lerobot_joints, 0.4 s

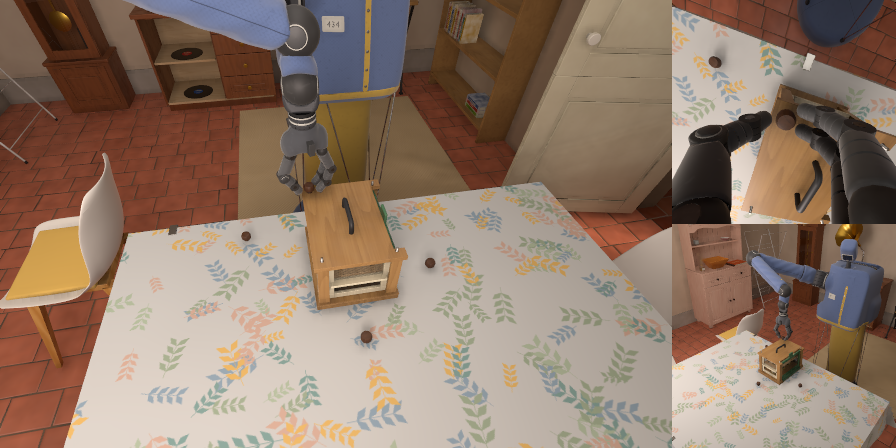R joints 116 41 -117 130 -71 8 70, 600 -187 200, -1 0 -100, -27 96 0, 31, tips 0 -28 176, 15 26 178, -15 27 178. Torso joints 669. Base. Camera 1288 -225 785, -67 11 -73, 16 99 0
{"j1.pos": 116.2, "j2.pos": 41.3, "j3.pos": -117.1, "j4.pos": 130.5, "j5.pos": -70.6, "j6.pos": 8.1, "j7.pos": 70.3, "grip.pos": 21, "thumb_x.pos": 0.0, "thumb_y.pos": -27.6, "thumb_z.pos": 176.2, "index_x.pos": 15.2, "index_y.pos": 26.1, "index_z.pos": 177.8, "middle_x.pos": -15.2, "middle_y.pos": 26.5, "middle_z.pos": 177.7, "t1.pos": 669.4, "forward.pos": 0.0, "left.pos": 0.0, "turn_left.pos": 0.0}

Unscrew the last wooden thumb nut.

{"j1.pos": 114.8, "j2.pos": 41.6, "j3.pos": -115.2, "j4.pos": 130.6, "j5.pos": -72.1, "j6.pos": 7.9, "j7.pos": 114.9, "grip.pos": 21, "thumb_x.pos": 0.0, "thumb_y.pos": -27.9, "thumb_z.pos": 176.2, "index_x.pos": 15.2, "index_y.pos": 26.2, "index_z.pos": 177.7, "middle_x.pos": -15.2, "middle_y.pos": 26.6, "middle_z.pos": 177.6, "t1.pos": 669.1, "forward.pos": 0.0, "left.pos": 0.0, "turn_left.pos": 0.0}
